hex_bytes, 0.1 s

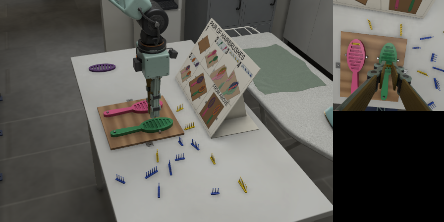R -36 806 1082, 1 100 -1, 30 -1 -96, 17. Base. Camera 1779, 1 60 80, 100 -1 0

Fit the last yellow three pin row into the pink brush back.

7A66DB8048047F37ECFFF800800800
